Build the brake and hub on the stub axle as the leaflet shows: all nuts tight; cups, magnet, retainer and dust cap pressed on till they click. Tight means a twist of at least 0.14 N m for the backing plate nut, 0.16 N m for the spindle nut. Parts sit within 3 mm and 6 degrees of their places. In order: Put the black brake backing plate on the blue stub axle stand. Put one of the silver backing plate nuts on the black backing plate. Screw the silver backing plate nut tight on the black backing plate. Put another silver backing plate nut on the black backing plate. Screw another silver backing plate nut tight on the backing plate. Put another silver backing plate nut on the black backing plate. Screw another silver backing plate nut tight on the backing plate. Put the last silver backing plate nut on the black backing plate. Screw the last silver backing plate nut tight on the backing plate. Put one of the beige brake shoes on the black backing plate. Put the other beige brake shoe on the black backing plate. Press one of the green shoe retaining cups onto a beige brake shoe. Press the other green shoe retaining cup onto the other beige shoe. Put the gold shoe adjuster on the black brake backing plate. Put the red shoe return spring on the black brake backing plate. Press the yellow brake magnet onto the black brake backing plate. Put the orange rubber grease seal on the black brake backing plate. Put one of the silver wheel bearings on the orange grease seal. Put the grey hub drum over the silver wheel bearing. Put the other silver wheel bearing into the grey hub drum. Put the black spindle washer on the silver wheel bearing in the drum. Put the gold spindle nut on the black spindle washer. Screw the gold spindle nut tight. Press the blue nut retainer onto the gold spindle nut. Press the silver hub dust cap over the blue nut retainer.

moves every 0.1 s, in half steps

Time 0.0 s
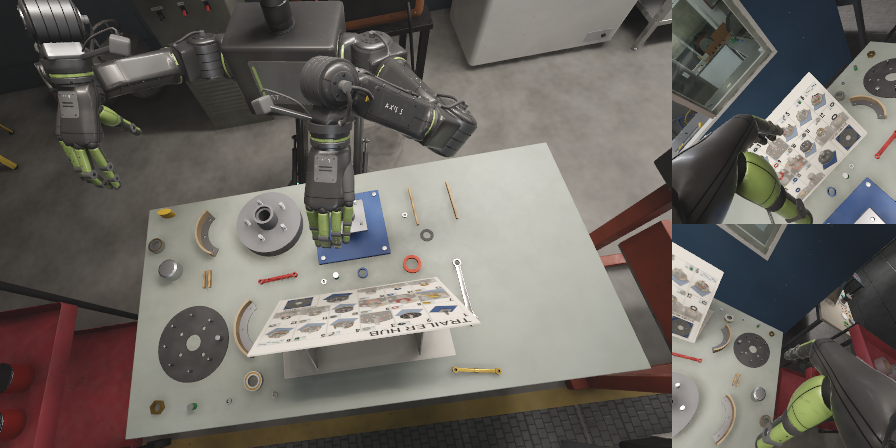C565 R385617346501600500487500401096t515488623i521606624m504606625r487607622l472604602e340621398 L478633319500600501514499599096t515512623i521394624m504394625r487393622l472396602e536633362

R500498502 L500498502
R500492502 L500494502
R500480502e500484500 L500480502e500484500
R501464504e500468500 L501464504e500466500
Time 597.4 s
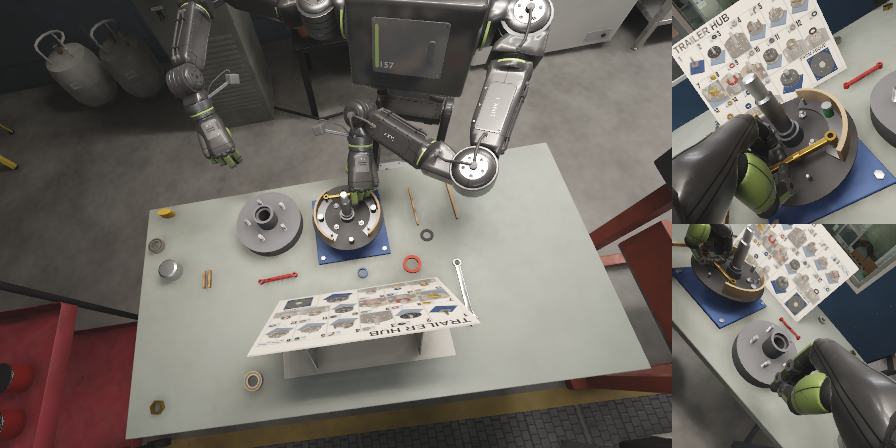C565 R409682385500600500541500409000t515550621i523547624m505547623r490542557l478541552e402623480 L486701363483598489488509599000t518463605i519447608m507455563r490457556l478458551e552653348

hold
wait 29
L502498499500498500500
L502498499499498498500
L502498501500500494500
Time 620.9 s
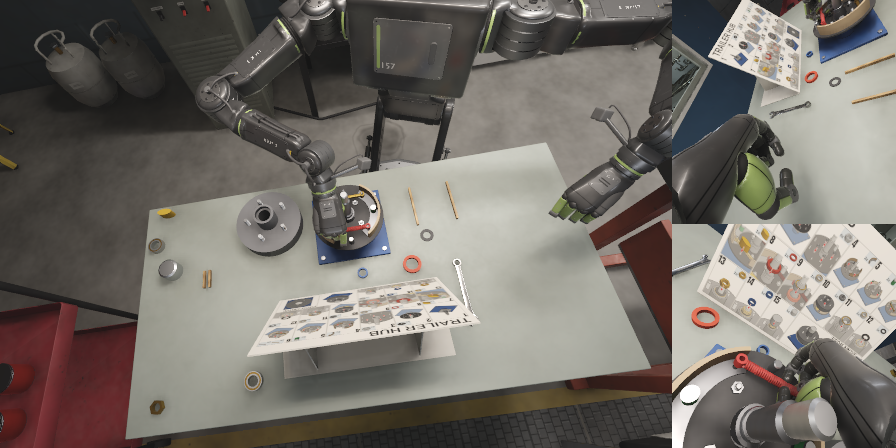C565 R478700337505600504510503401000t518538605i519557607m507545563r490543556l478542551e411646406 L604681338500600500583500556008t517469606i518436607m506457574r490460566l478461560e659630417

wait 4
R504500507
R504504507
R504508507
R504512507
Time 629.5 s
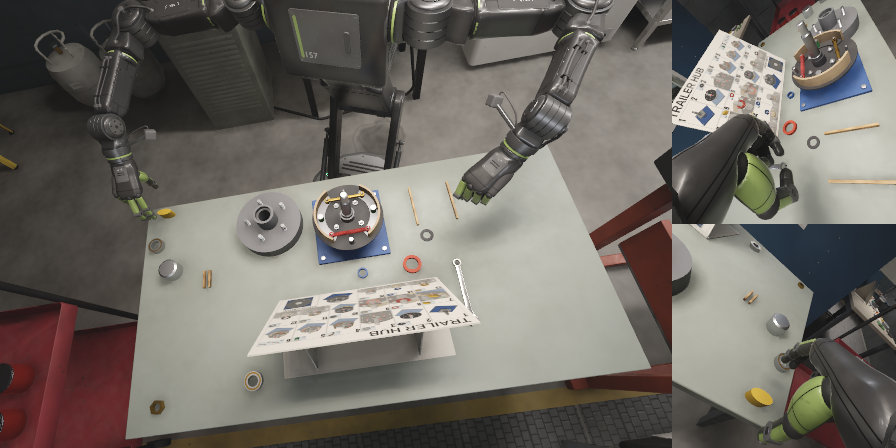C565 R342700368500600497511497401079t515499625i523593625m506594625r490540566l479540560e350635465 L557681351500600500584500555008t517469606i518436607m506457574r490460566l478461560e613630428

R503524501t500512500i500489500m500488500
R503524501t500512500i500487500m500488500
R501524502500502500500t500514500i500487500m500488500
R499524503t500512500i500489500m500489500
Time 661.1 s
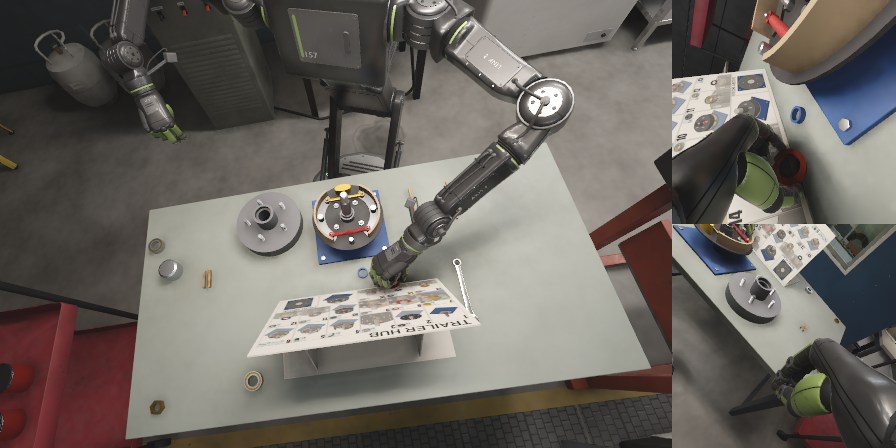C565 R365681408500600500540500408000t515546622i523549624m505547621r490543556l478542551e360615502 L508716309507591460598501520029t515484624i515424625m506456574r490460566l479461560e581632368

Lt500499500i500501500
Lt500495500i500505500m500500499r500500499l500499499
Lt501490499i501510499m500500497r500500497l501500497
Lt501487498i501512498l501500497
Lm500500497r500500497l501500497
Lt501486498i502514498m500500497r500500497l501500497
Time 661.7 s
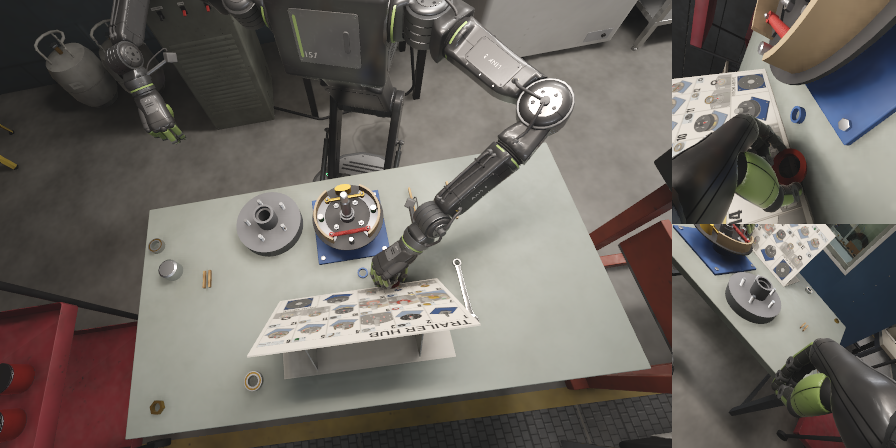C565 R365681408500600500540500408000t515546622i523549624m505547621r490543556l478542551e360615502 L508716309507591460598501520027t515483624i515425625m506456570r490460563l479461556e581632368

Lm500500497r500500497
Lm500500497r500500497l500500498
hold
Li501514497m500500497r500499497l500500498
hold
Lm500500497l500499498
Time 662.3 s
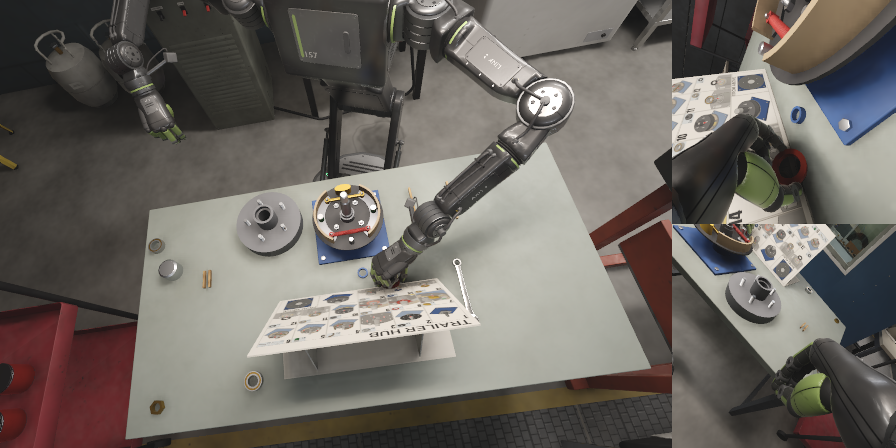C565 R365681408500600500540500408000t515546622i523549624m505547621r490543556l478542551e360615502 L508716309507591460598501520027t515483624i515426626m506456565r491460558l479461553e581632368

hold
L501492504m500499498r499499499l500499499
L502486506
L500480506
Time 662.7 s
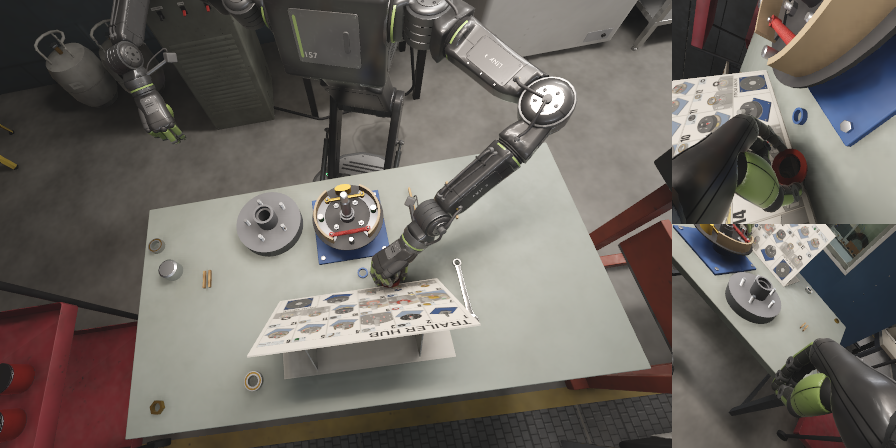C565 R365681408500600500540500408000t515546622i523549624m505547621r490543556l478542551e360615502 L508715309507591460598501520027t515483624i515426625m506455563r490459557l479460552e582631368

L500478508r500498499l500499499
L499472511
L501468510
L501466510
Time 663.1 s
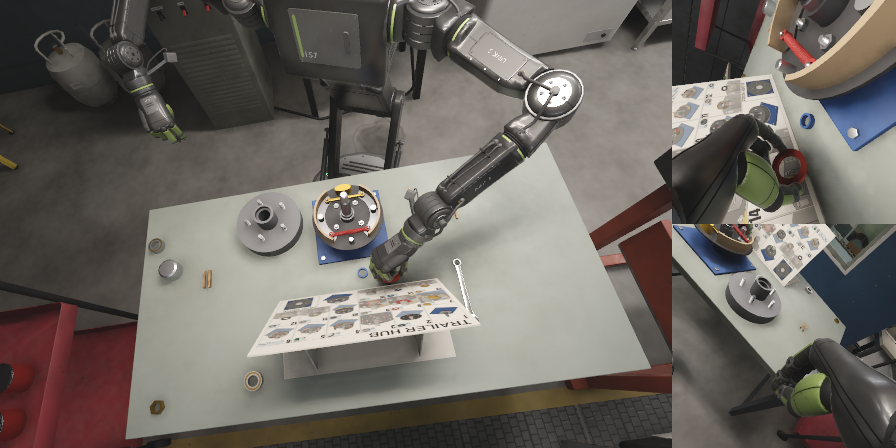C565 R365681408500600500540500408000t515546622i523549624m505547621r490543556l478542551e360615502 L508709311507591460598501520027t515483624i515426625m506455563r490457556l478459551e584629370

L499468511
L499480509
L501492504
hold
hold
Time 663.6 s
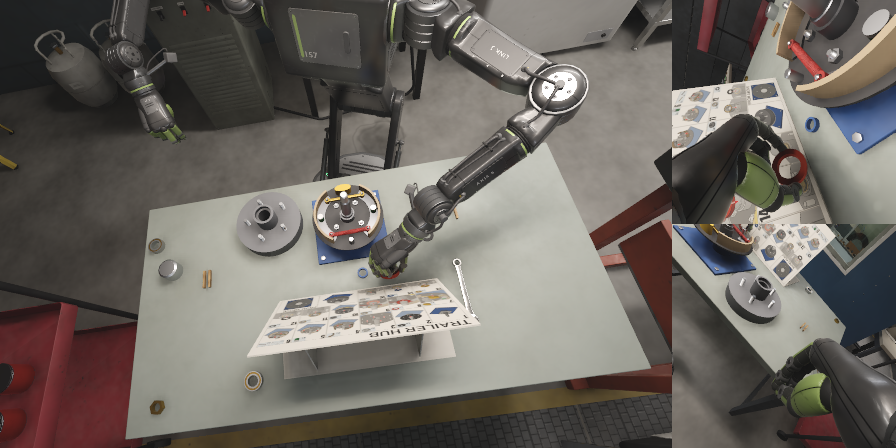C565 R365681408500600500540500408000t515546622i523549624m505547621r490543556l478542551e360615502 L507705312507591460598501520027t515483624i515426625m506455563r490457556l478459551e586628371

L498470507503500501500
L493440517507496502500
L484412528518488505500e501460504
L476400537531480507500
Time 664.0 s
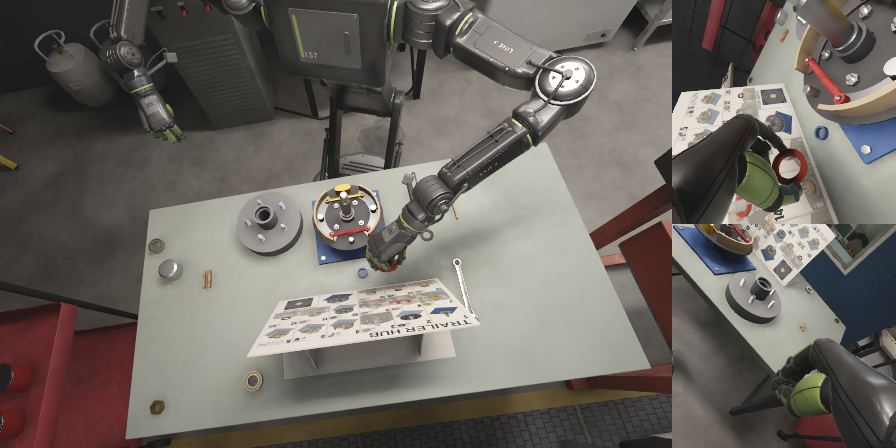C565 R365681408500600500540500408000t515546622i523549624m505547621r490543556l478542551e360616502 L505695315506594466597502524027t515483624i515426625m506455563r490457556l478459551e587623372

L473396542538476509500
L472396544541474512500
L469400547540474515500
L467406554540474515500e494466502
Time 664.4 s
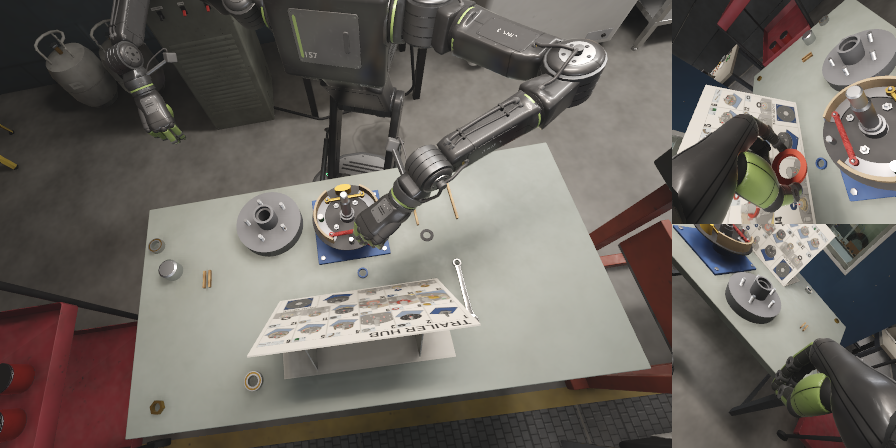C565 R365681408500600500540500408000t515546622i523549624m505547621r490543556l478542551e360616502 L498673325501600495591501542027t515483624i515426625m506455563r490457556l478459551e586616373

L460424567539474517500e494470502
L455444577538474520500e497478503
L451476580533476519500
L454504575526478517500
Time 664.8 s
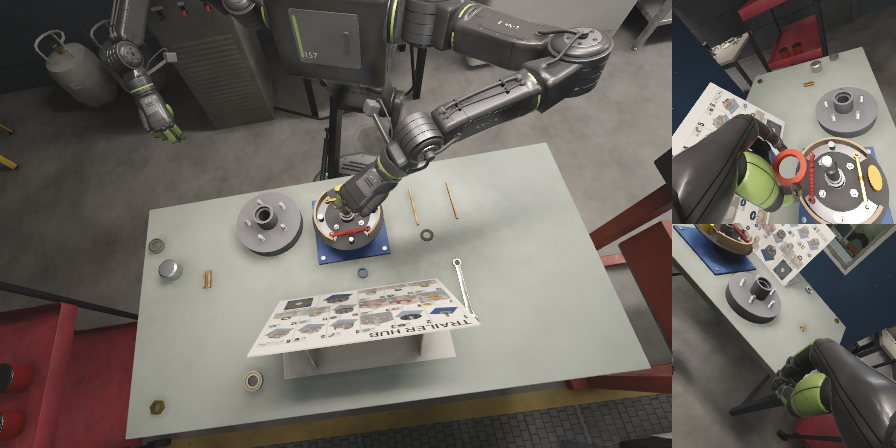C565 R365681408500600500540500408000t515546622i523549624m505547621r490543556l478542551e360616502 L488661341486597521581499558027t515483624i515426625m506455563r490457556l478459551e586611373

L468524558516486512500
L481530535
L493520517
hold
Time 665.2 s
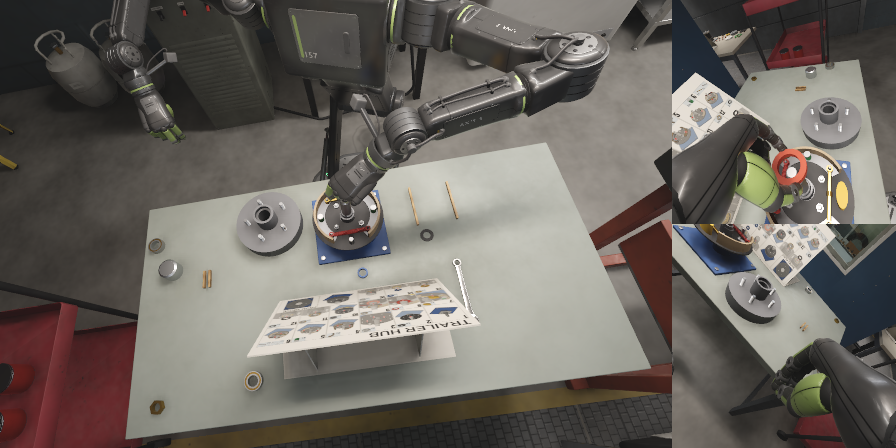C565 R365681408500600500540500408000t515546622i523549624m505547621r490543556l478542551e360616502 L482666350480594526577499563027t515483624i515426625m506455563r490457556l478459551e585612372

hold
hold
L504518499
L504540499
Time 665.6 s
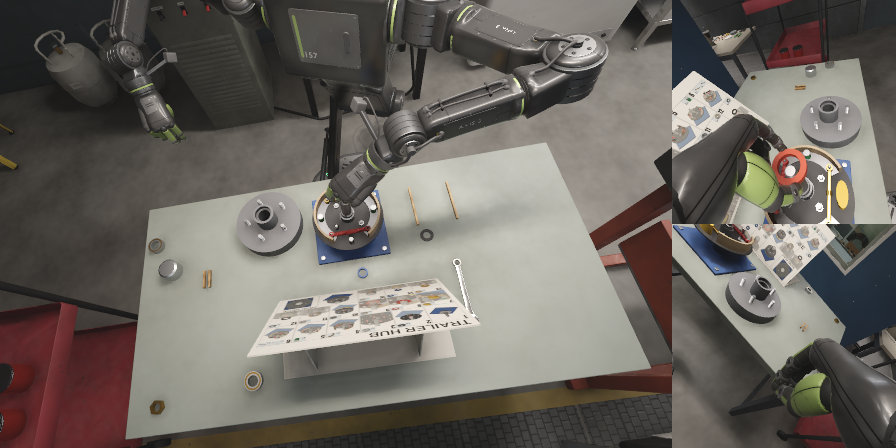C565 R365681408500600500540500408000t515546622i523549624m505547621r490543556l478542551e360616502 L482669350480594526577499563027t515483624i515426625m506455563r490457556l478459551e585613372

L502548499501500502500
L503548501
L503546501e494512494
L503546501
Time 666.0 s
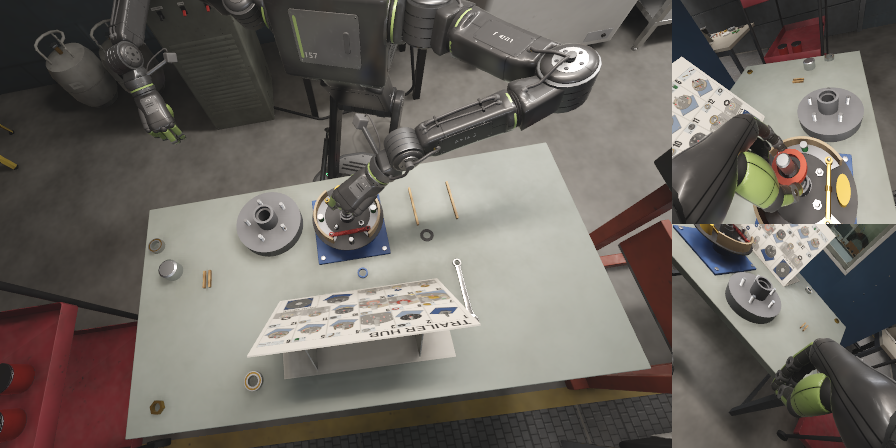C565 R365681408500600500540500408000t515546622i523549624m505547621r490543556l478542551e360616502 L482680350479594527578499563027t515483624i515426625m506455563r490457556l478459551e584617370

L502546499
L504546499
L504546499
L504544501501500502500
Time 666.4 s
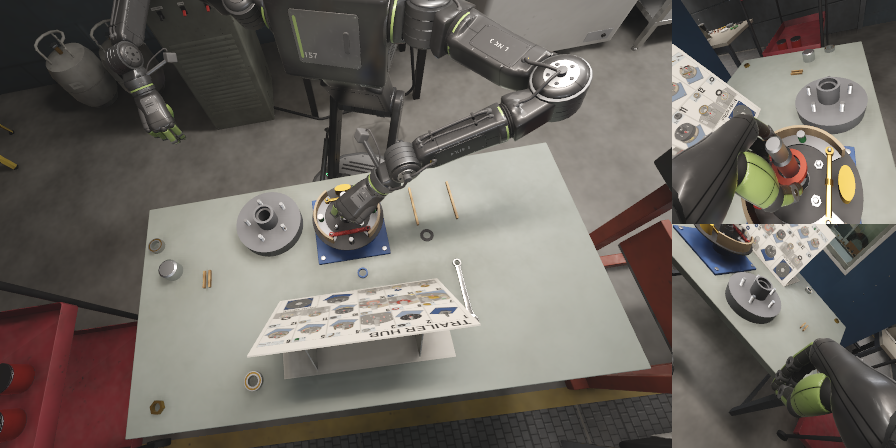C565 R365681408500600500540500408000t515546622i523549624m505547621r490543556l478542551e360616502 L482690350479594527577499563027t515483624i515426625m506455563r490457556l478459551e583621369

L503532501
L503516501
L503508501
L503508501
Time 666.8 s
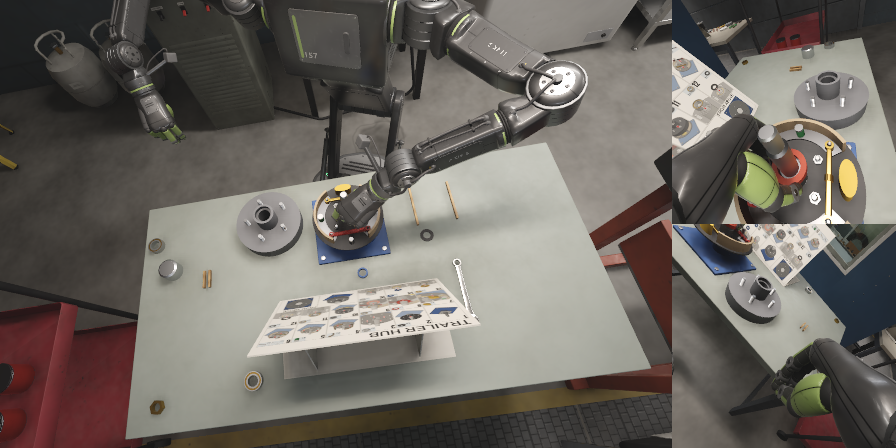C565 R365681408500600500540500408000t515546622i523549624m505547621r490543556l478542551e360616502 L482694350478594527578499563027t515483624i515426625m506455563r490457556l478459551e582623368

hold
hold
hold
L501504502
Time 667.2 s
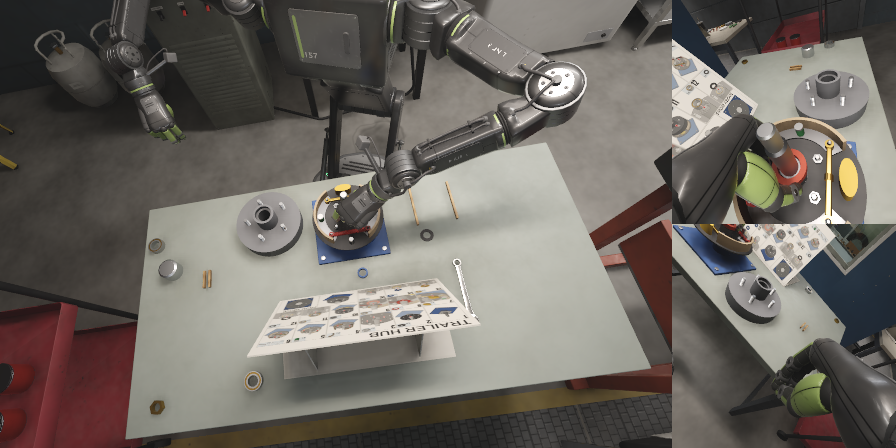C565 R365681408500600500540500408000t515546622i523549624m505547621r490543556l478542551e360616502 L482695350478594527577500563027t515483624i515426625m506455563r490457556l478459551e582624368

L501512502
L503510501
hold
hold
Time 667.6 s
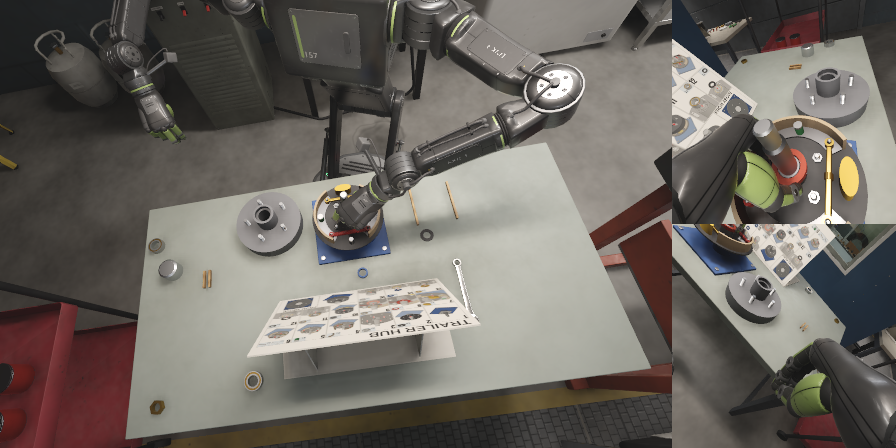C565 R365681408500600500540500408000t515546622i523549624m505547621r490543556l478542551e360616502 L482696350478594527578500563027t515483624i515426625m506455563r490457556l478459551e582624368

R492488480500502500500 L503500501t501489498i500510498
R481482453501510497500t508540471i495481488 L503498501t500496500i500503500
R472494429501530489500t505526484i498492495m500496497r500499502l500499501 L503496501t500501500i500499500
R463512415502548485500t501492501i501515502m501520504r500499504l501499503 L503494501t500504500i501497500
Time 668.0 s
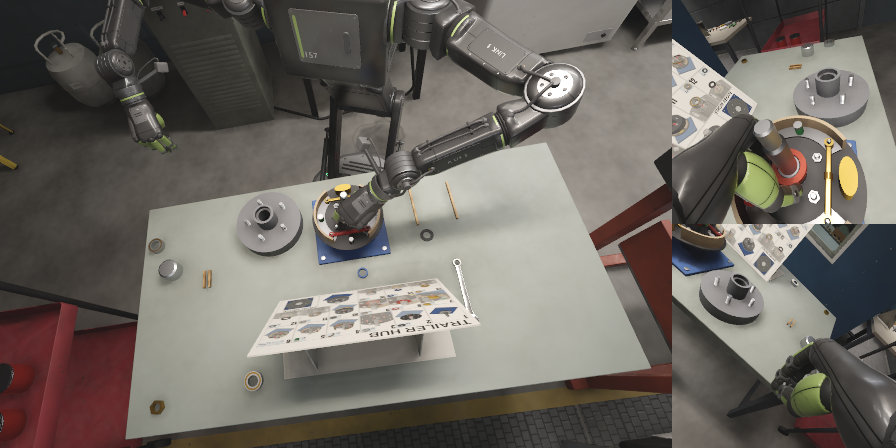C565 R361680397505600501525500403000t515547621i524551624m505549621r490542557l478541551e356619495 L482696350478594527578499563030t515484625i515424626m506455563r490457556l478459551e582624368

R460522410500558481500t500464503i502532502m501532505r501497507l501498507 L503486501t500505500i500496500e498490501
R460526412499560482500t499459504i500531502m501534504r500498508l501499504 L503474501t500505500i500495500m500501505r500502504l500500503e501480502
R461526414497560482500t499470502i499521500r500499505 L508452493t500502500m500502507r500501504l500501503e507478508
R461526414495560483500t500489499r500500502l500500502 L516434485m500502507r500502507l501502506e520474517
